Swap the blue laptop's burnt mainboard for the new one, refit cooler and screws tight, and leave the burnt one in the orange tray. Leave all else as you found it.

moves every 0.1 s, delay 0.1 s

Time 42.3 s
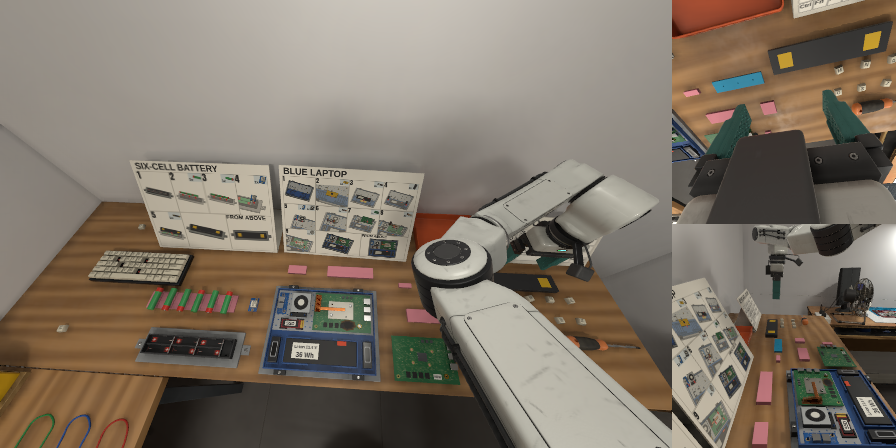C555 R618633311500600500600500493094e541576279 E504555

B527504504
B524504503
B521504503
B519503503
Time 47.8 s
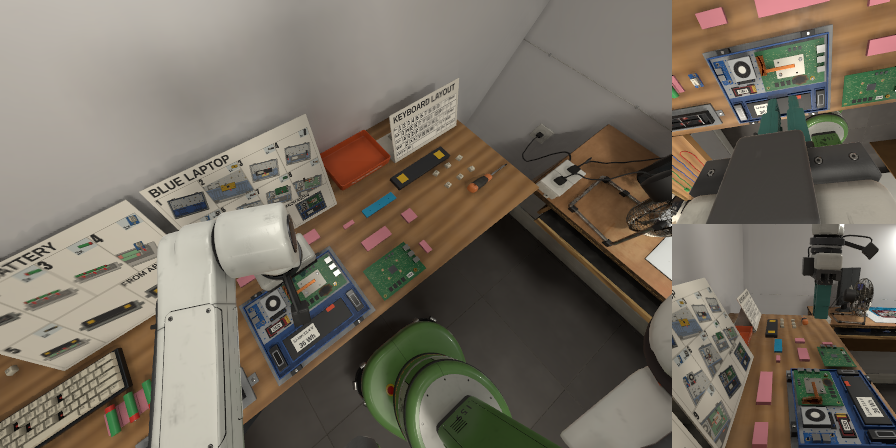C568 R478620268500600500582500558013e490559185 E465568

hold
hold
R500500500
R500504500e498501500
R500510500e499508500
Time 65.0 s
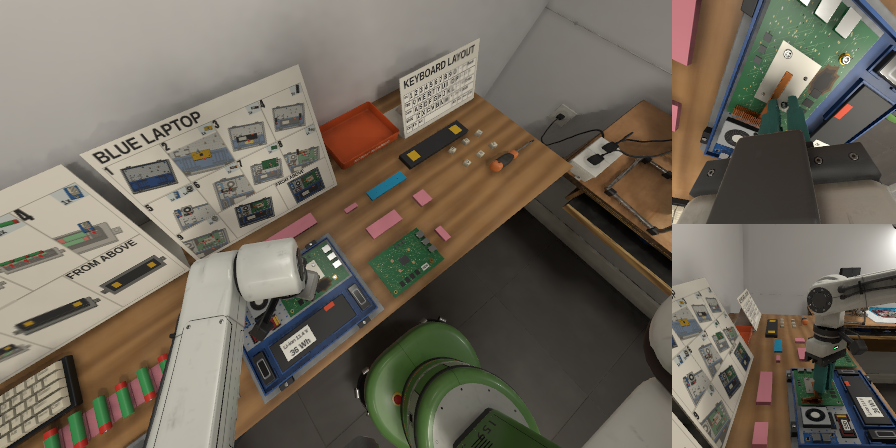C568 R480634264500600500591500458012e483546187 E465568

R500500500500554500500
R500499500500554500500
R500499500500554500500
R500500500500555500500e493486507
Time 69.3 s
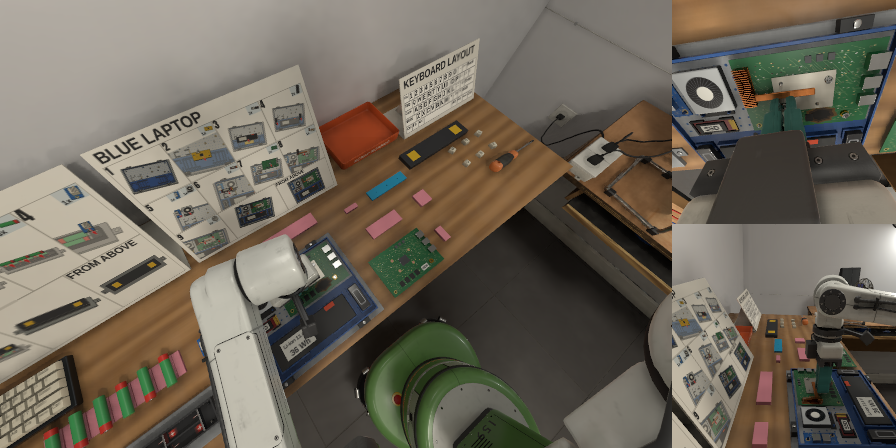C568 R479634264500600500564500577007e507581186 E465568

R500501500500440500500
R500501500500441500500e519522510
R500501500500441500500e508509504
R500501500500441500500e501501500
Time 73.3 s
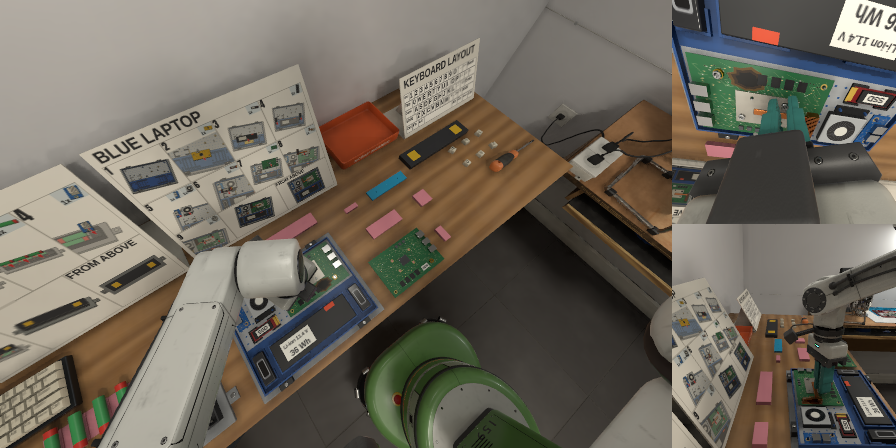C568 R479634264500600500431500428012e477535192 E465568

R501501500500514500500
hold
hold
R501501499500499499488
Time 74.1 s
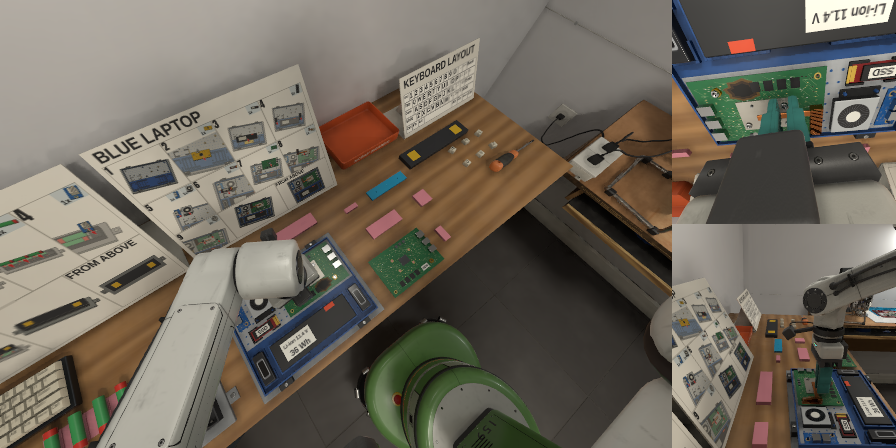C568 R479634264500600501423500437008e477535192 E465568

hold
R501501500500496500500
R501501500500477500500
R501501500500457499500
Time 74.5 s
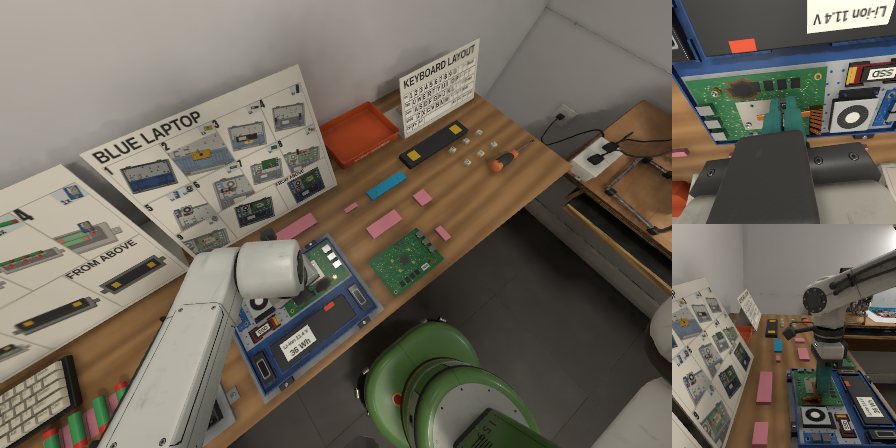C568 R479634264500600500430500428007e478536191 E465568

R500501500500445499500
R500501500500443500500
R500501500500442500500
R500501500500442500500
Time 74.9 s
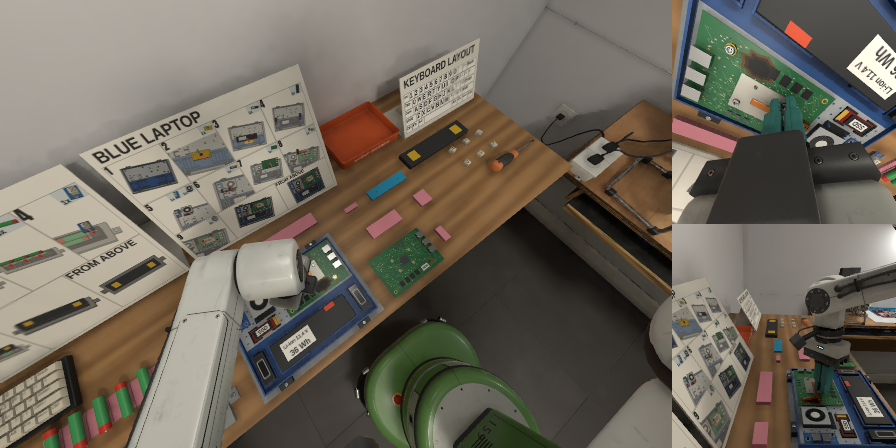C568 R479634264500600500501500400007e483545187 E465568

R500501500500442500500
R500501500500442500500
R500501500500442499500
R500501499500443499500
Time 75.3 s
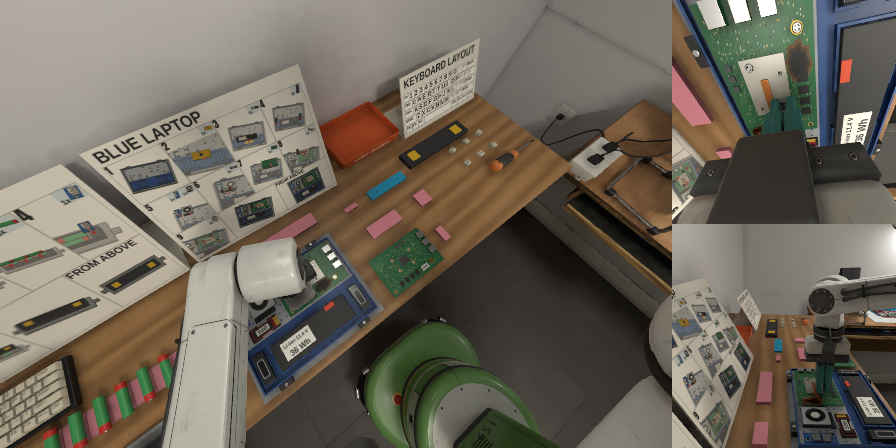C568 R479634264500600500573500432007e489556184 E465568

R500501499500443500500
R500501499499442500500
R501501500499442500500
R501501500500442500500
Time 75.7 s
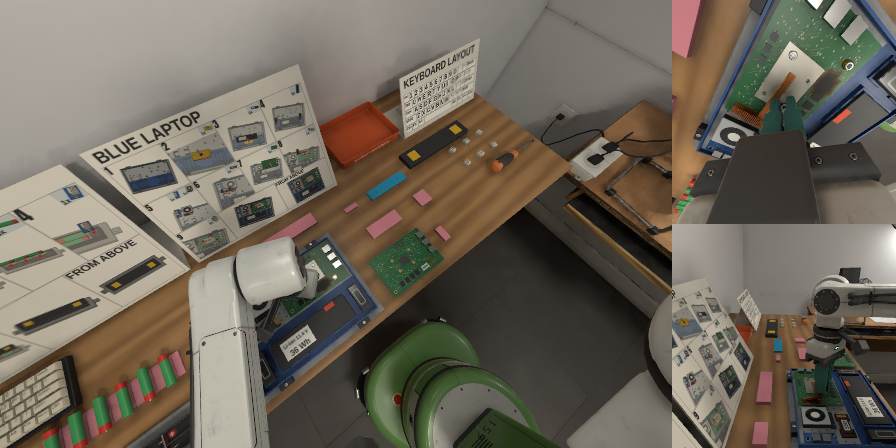C568 R479634264500600500600500505007e497568183 E465568

R501501500500443500500
R501501500500443499500
R500501500500442499500
R500501500501442500500e522526508
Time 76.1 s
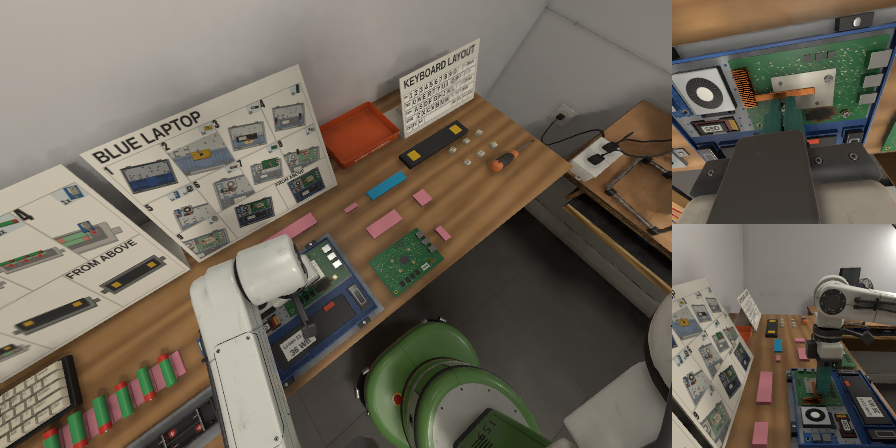C568 R480634264500600500565500576007e506581186 E465568

R500501500500442500500e514516505
R500501500500443500500e506506502
R500501500500443500500e503503501
R500501500500442500500e502502500
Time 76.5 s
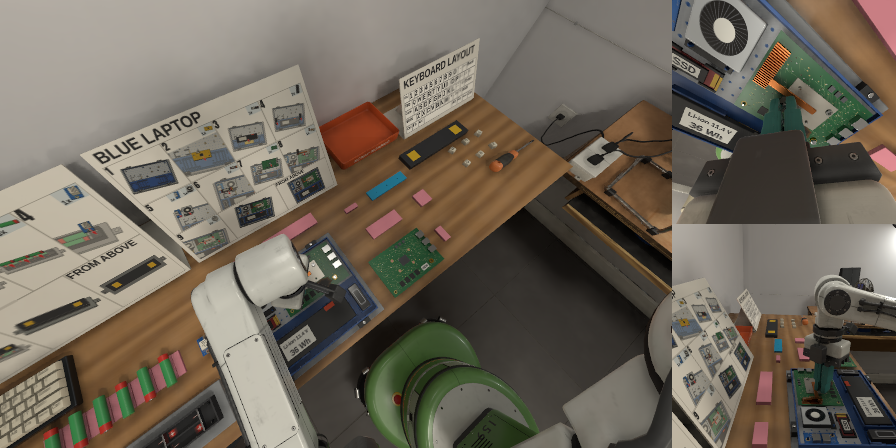C568 R480634264500600500491500600007e510585187 E465568

R500501500500442500500e500500499
R500501500500443500500e501500499
R500501500500443500500e500499499
R500501499500446500500e504504501
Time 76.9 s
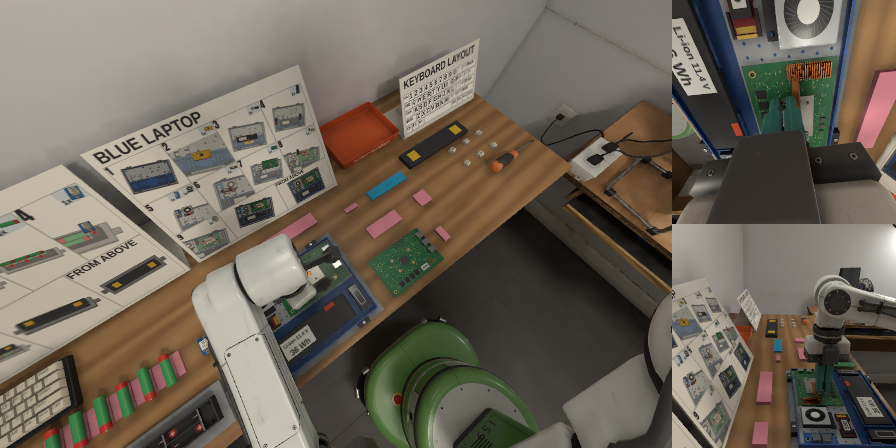C568 R479635264500600500422500562007e510585187 E465568

R500501499500465500500
R500501499500485500500
hold
hold
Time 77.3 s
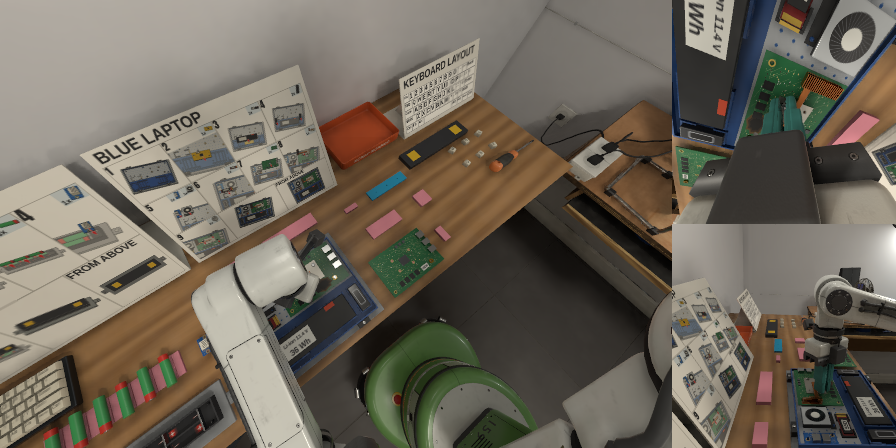C568 R479634264500600500407500536007e512587188 E465568

R500501499500499500514
R500501499500500500505
hold
hold
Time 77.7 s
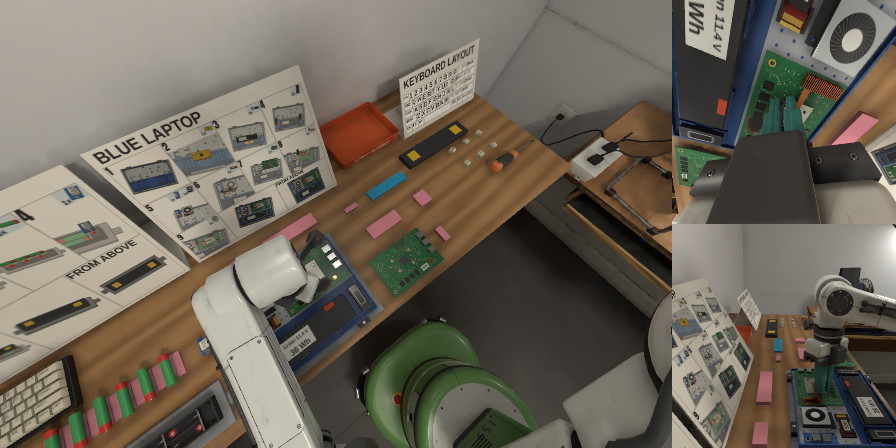C568 R480634264500600501407500536014e512587188 E465568

R500501500500503500500
R501500500500520500500e488486495
R501499500499540500500
R500499500500552500500
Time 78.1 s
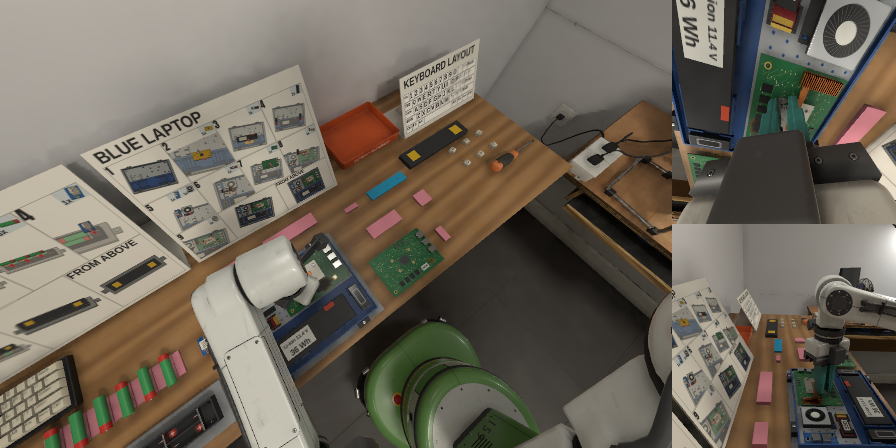C568 R480634264500600500420500560012e508582186 E465568

R500499500500556500500
R500500500500556500500
R500500500500557500500e476467496
R500500500500557500500
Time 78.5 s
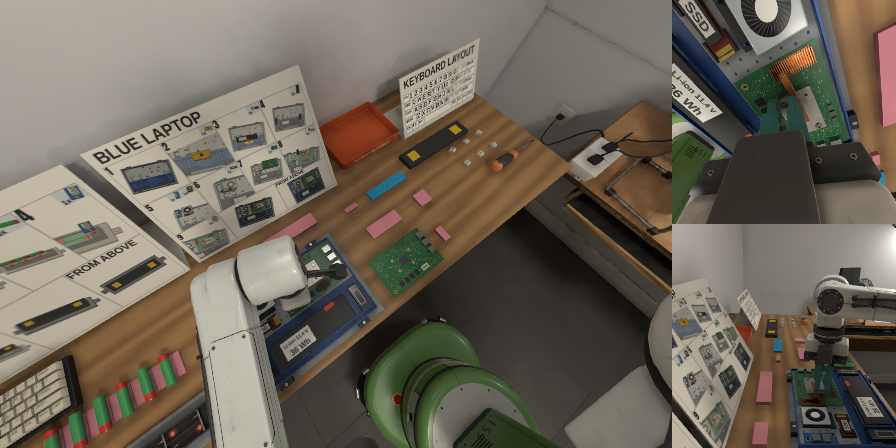C568 R480634264500600500488500599012e498569183 E465568

R500500500500557500500
R501499500500556499500
R501499500500556499500
R500500500500557500500e482471504
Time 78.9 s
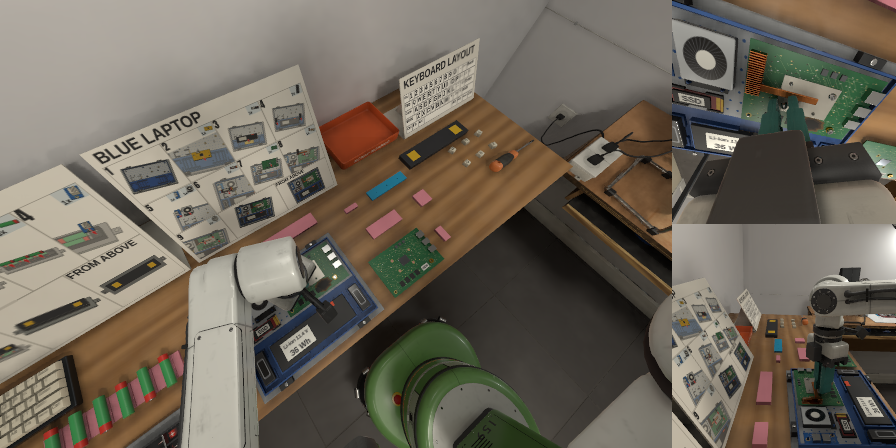C568 R480634264500600500563500577012e490557184 E465568

R500500500501557500500
R500499500500557500500
R500499500500557500500
R500500500500557500500e485474510
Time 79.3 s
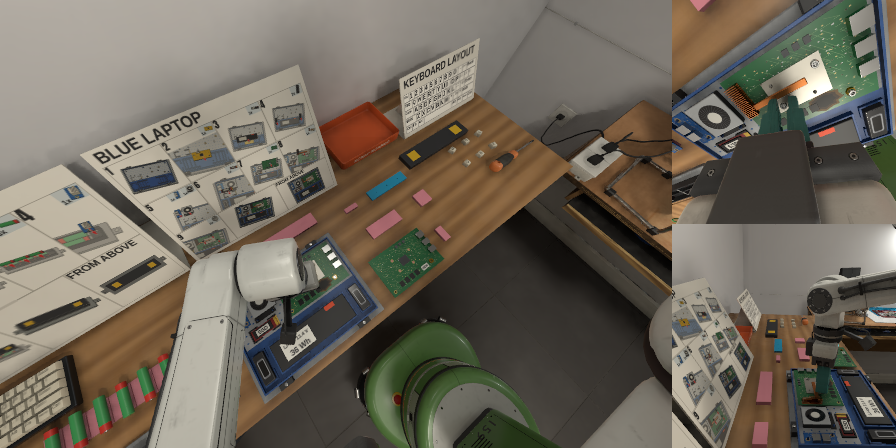C568 R480634264500600500600500507012e483546187 E465568

R499500499501556500500
R500500500500557500500
R500500500500557500500
R500499500500557500500e494488506
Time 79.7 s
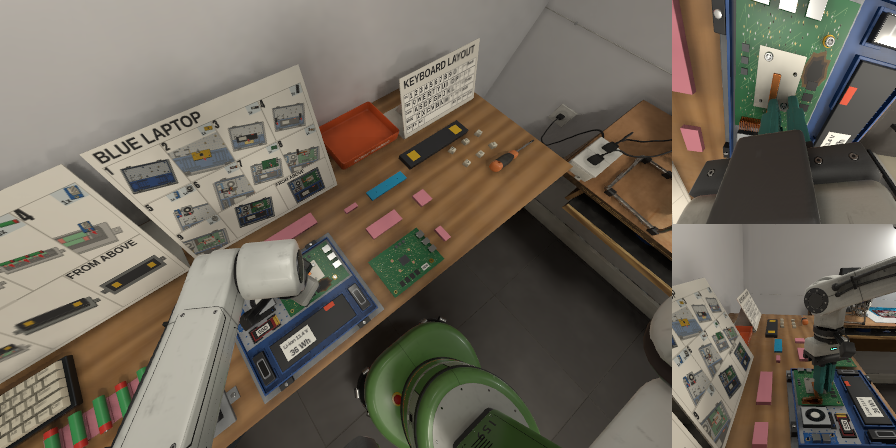C568 R479634264500600500574500432012e478536191 E465568

R500499500500557500500e497493502
R500500500500557500500e500500500
R500500500500556500500e500499499
R501500500501556500500e502502497
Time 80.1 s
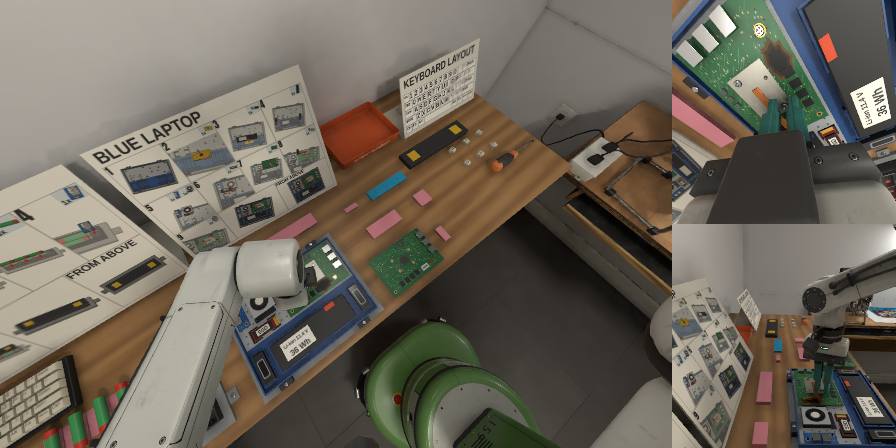C568 R479634264500600500502500400012e477535192 E465568

R500500500500557500500e499498500
R500501500500556500500e500501500
R500501500500552500500
R501501500500533500500
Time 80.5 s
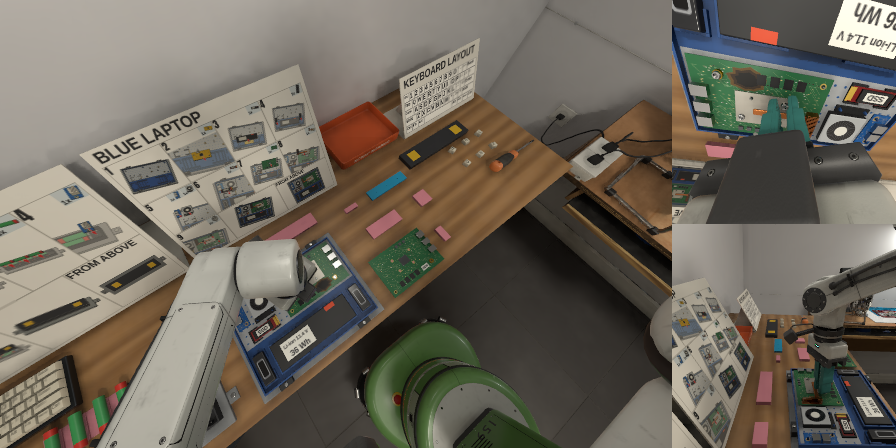C568 R479634264500600500431500428012e477534192 E465568

R501501500500513500500
hold
hold
R501501501500500500488
hold
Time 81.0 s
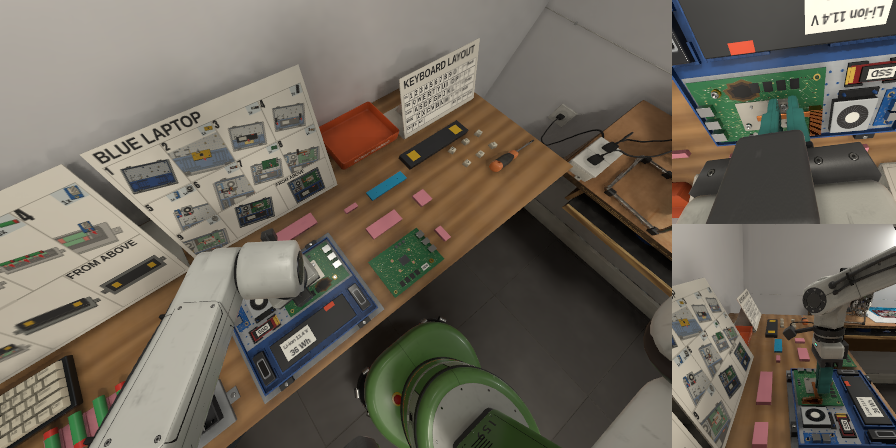C568 R479634264500600500423500437012e476533193 E465568

hold
R500501500
hold
hold
R500501500500495499500
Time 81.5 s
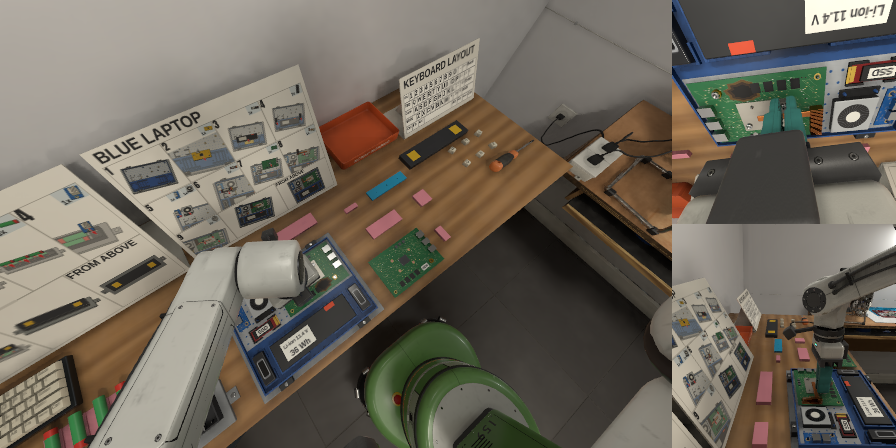C568 R479634264500600500422500437008e476533193 E465568

R501501500500477499500
R501501500500456500500
R501501500500445500500
R501501500500443500500
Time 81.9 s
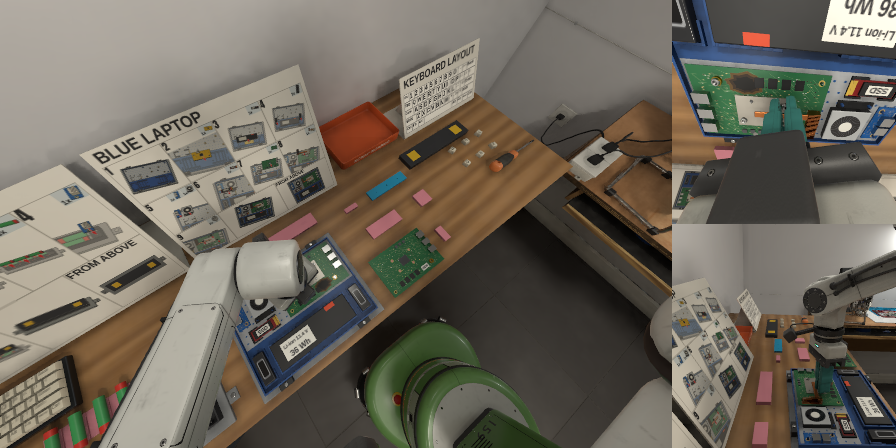C568 R479634264500600500453500412008e479539190 E465568

R500501500500442499500
R500501500500442499500
R500501500500442500500
R500501500500442500500
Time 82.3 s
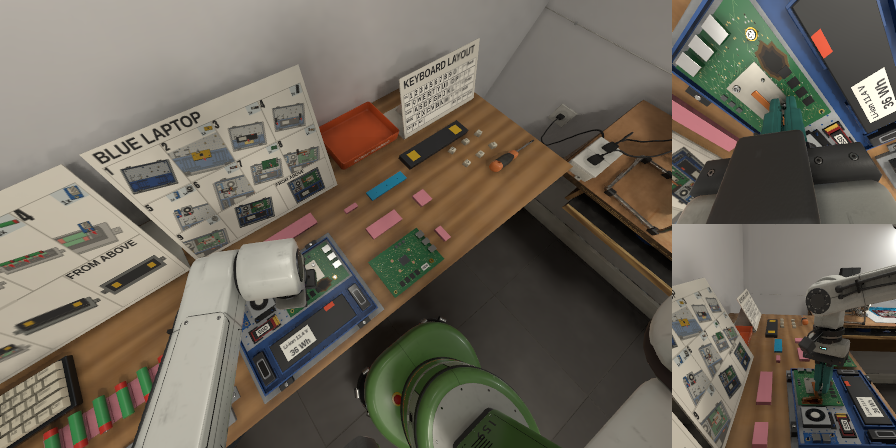C568 R479634264500600500531500405008e485549186 E465568

R500501500500442500500
R500501500500443500500
R500501500500443500500
R501501500500442500500
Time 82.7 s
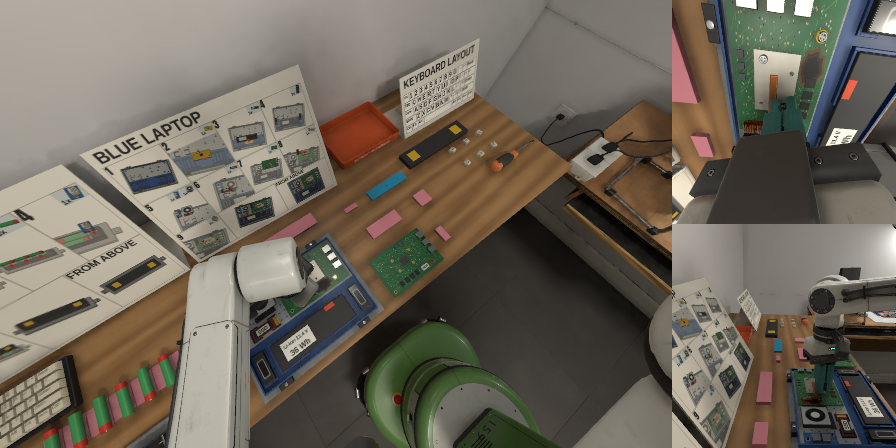C568 R479634264500600500590500456008e492560183 E465568

R501501500500442500500
R501501500500442499500
R501501500500442499500
R501501500500442499500
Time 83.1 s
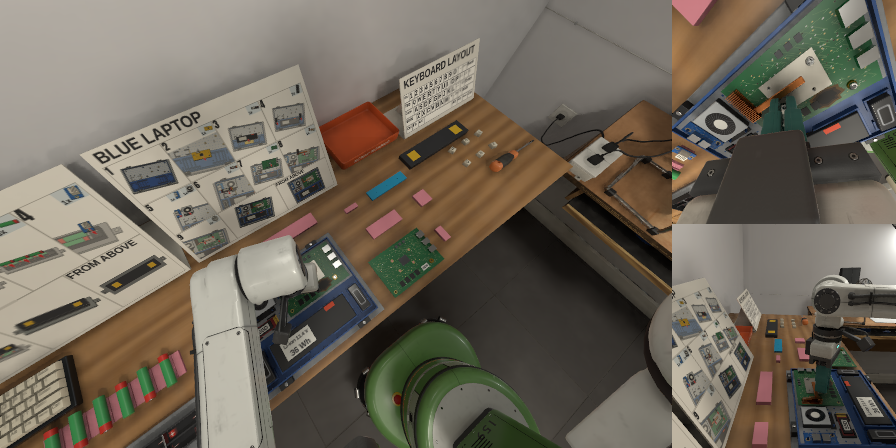C568 R479634264500600500594500535008e500572184 E465568

R501501500500442500500
R501501500500442500500
R501501500501442500500e519523507
R501501500501443499500e510511503
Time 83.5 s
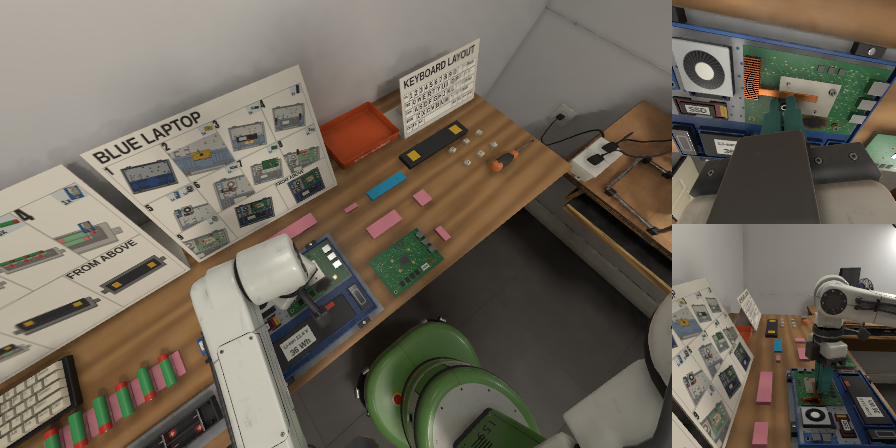C568 R479634264500600500540501592008e509584187 E465568

R501501500500443499500e503503500
R501501500500442499500e503503501
R501501500500442500500e502502501
R501500500500442500500e502502501
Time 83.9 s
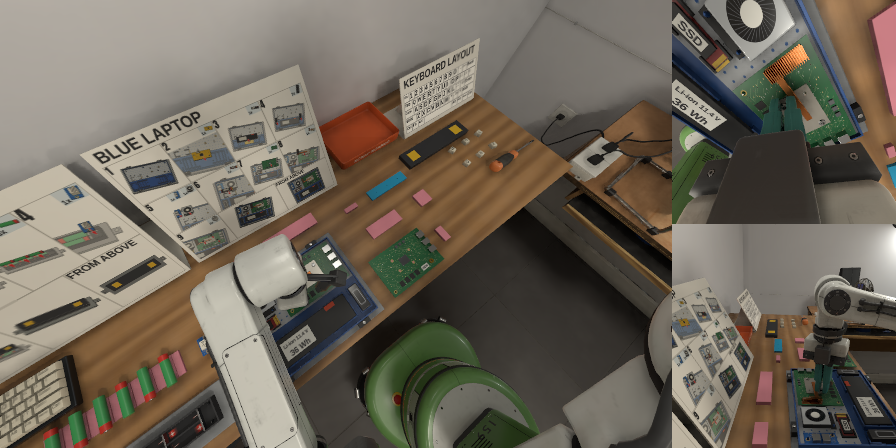C568 R479634264500600500462500592008e510585187 E465568

R501500500500442500500e501501500
R501500500500446499500e498498499
R501500500500465499500e497496498
R501500500500485500500
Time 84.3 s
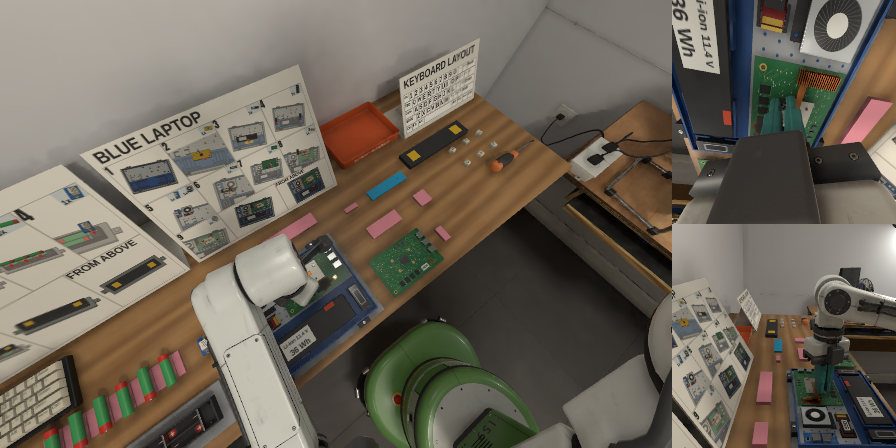C568 R479634264500600500409500541008e509584187 E465568

R501500500500497500500
hold
hold
R501500500500500500514
R501500500500500500505
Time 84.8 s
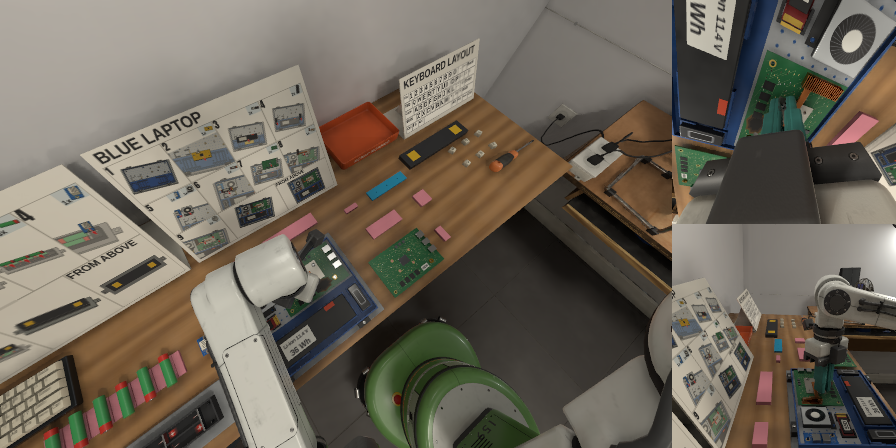C568 R479634264500600500406500535008e509584187 E465568

hold
hold
R500500500500512500500
R500500500500533500500
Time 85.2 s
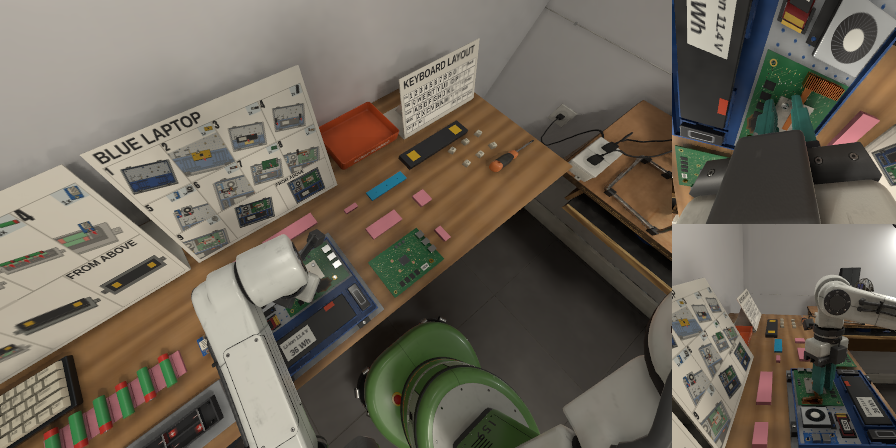C568 R480634264500600500408500540012e509584186 E465568

R500499500500550500500e477471491
R500499500500556500500
R500500500500556500500
R500500500500556499500e477468496
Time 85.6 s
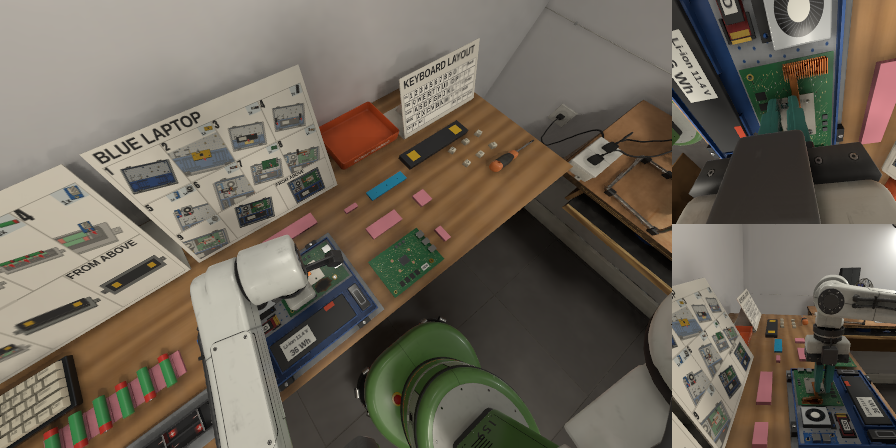C568 R480634264500600500460500592013e500572183 E465568

R500499500500556499500
R500499500500556500500
R501500500501556500500
R500500500500557500500
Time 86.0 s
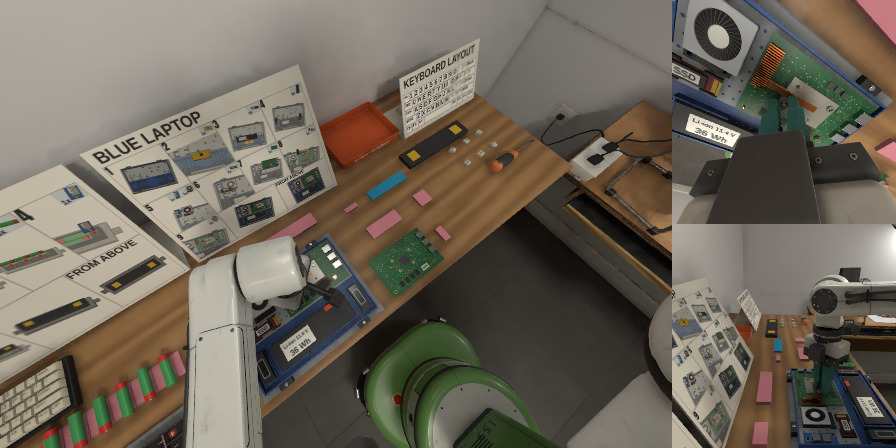C568 R480634264500600500538500592013e491559183 E465568

R500500500500557500500e482471505
R500500500500556500500
R500499499500556500500
R500499500500556500500
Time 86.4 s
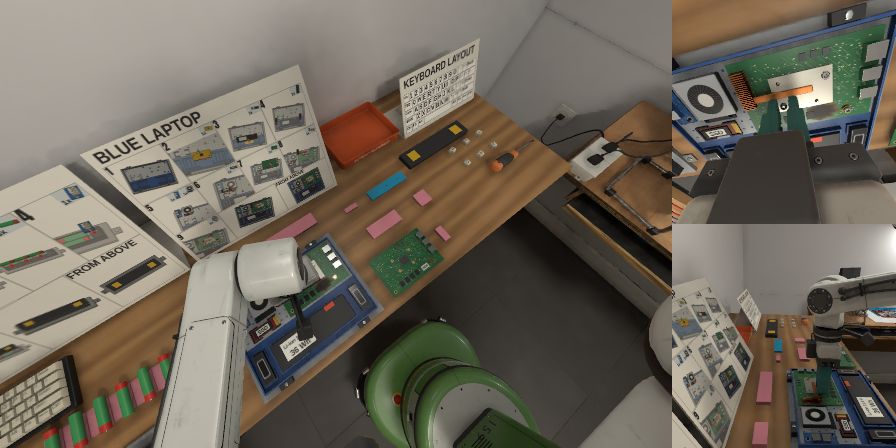C568 R479634264500600500593500536013e484548186 E465568

R501500500500556500500e485473510
R500500500500556500500
R500499500500556500500
R500500500500557500500
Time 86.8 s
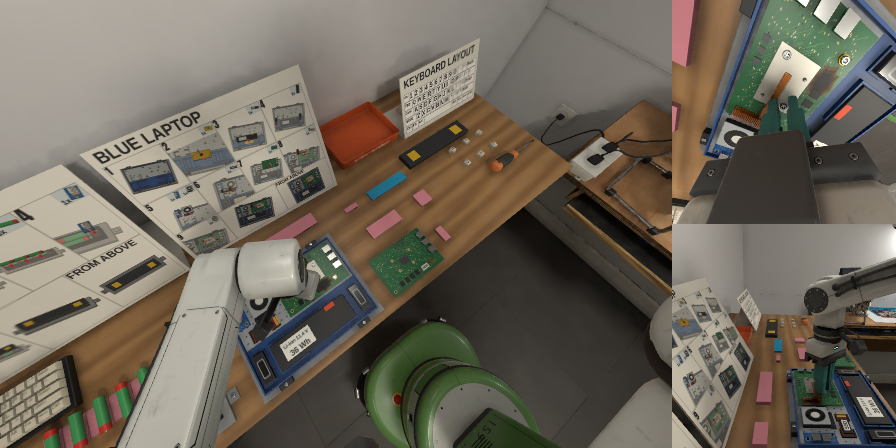C568 R480634264500600500591500458013e479538190 E465568

R500500500500557500500e496492504
R500499500500556500500e498495502
R500500500500556499500e501502498
R500500500500556500500e501502499
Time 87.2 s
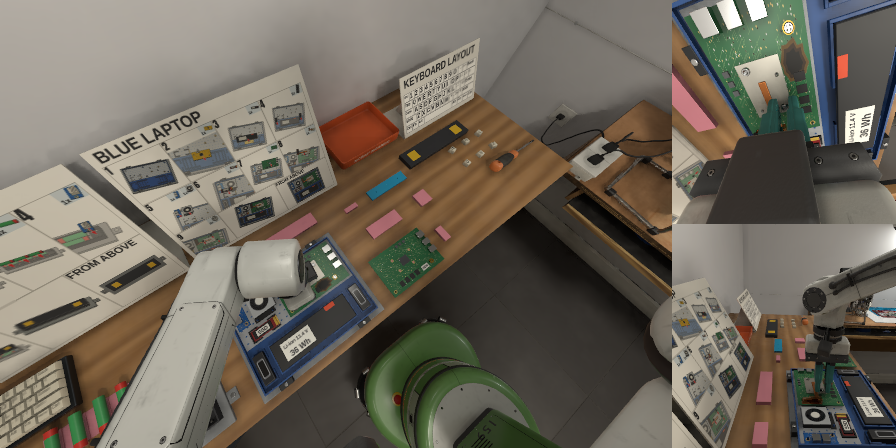C568 R480634264500600500532500405013e477535192 E465568

R500500500500556500500e501502498
R500500500500557500500e499498501
R500500500500557500500e499498501
R500500500500556500500e502504498
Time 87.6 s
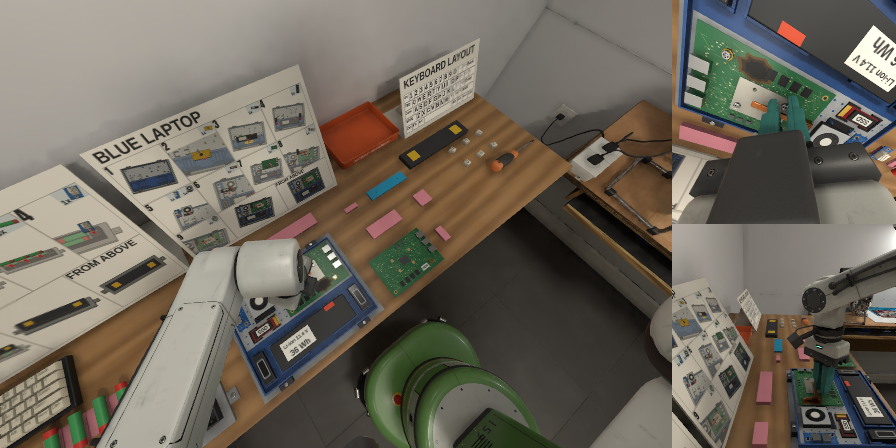C568 R479634264500600500454500411013e477535192 E465568

R501500500500544500500e502504497
R500500500501523500500
hold
hold
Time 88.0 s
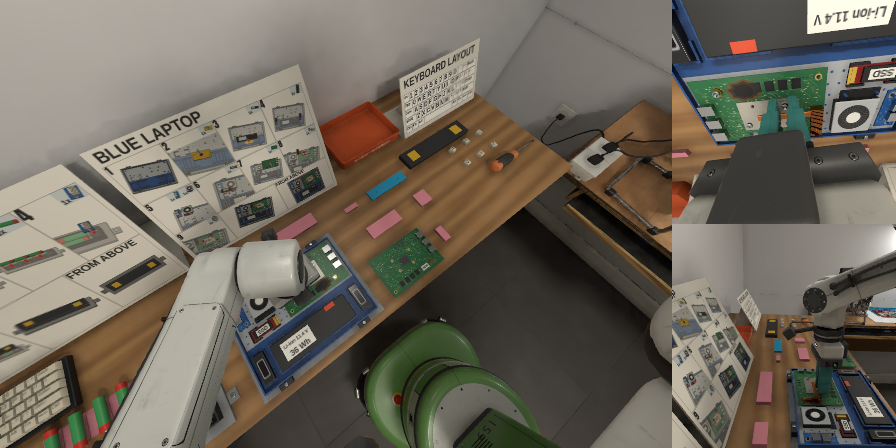C568 R480634264500600501423500437013e478536191 E465568

hold
R500500500500500500487
hold
hold
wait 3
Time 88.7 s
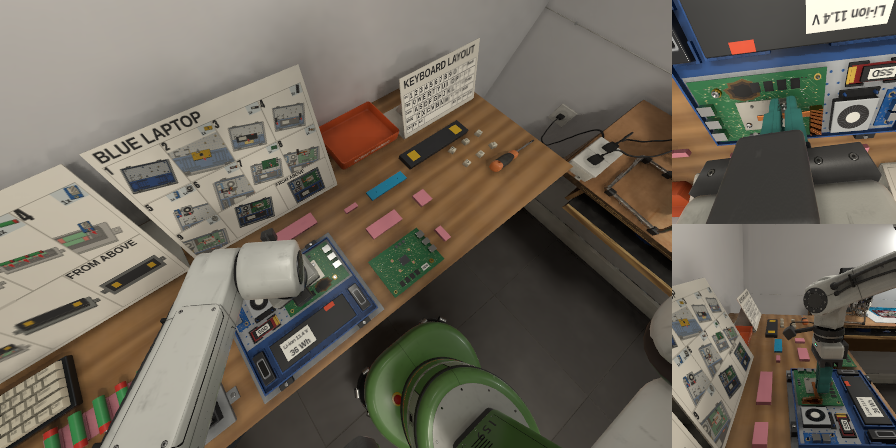C568 R479634264500600501423500436008e478536191 E465568

R501500500500488500500
R501500500500465500500
R501500500500448499500
R501500500500442499500
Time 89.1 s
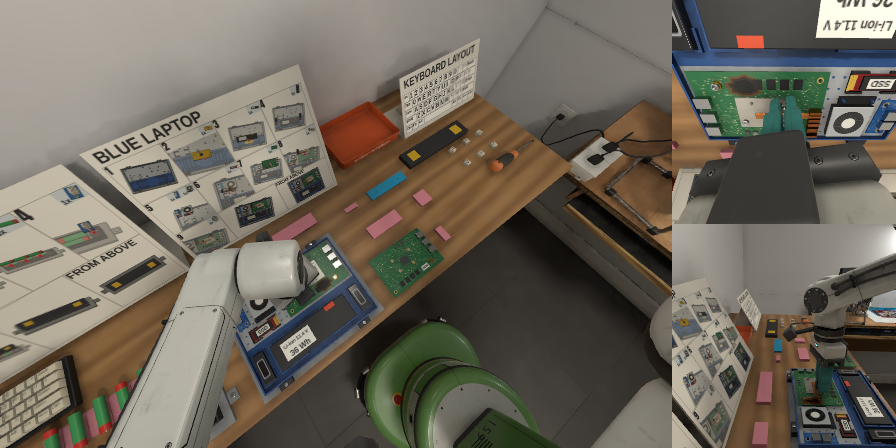C568 R479634264500600500446500416007e480540189 E465568

R501500500500442499500
R501500500500442500500
R501500500500441500500
R501500500500441500500
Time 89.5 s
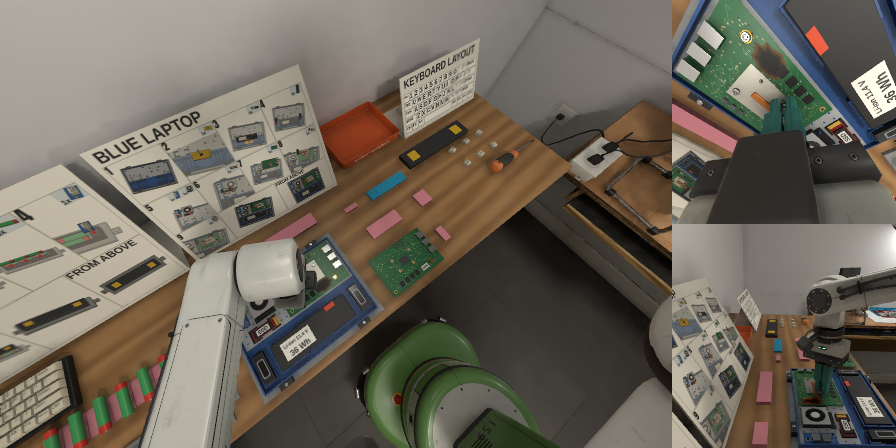C568 R479634264500600500525500403007e486551185 E465568

R501500500500442499500
R501500500500442499500
R501500500500441499500
R501500500500441500500
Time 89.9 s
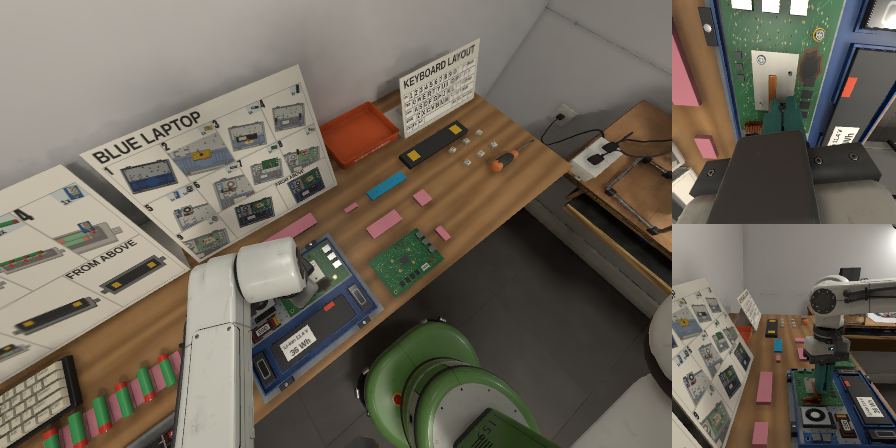C568 R479634264500600500589500454007e493562183 E465568

R501500500500442500500
R501500500500442499500
R501500500500442499500
R501500500500442499500
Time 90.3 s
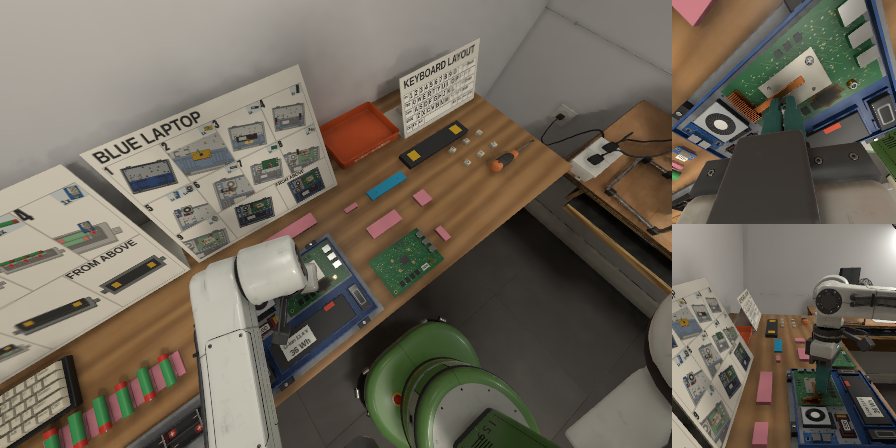C568 R479634264500600500594500535007e502575184 E465568

R501500500500442500500
R501500500500441500500
R501500500500441500500e522526511
R501500500501442499500e511512506
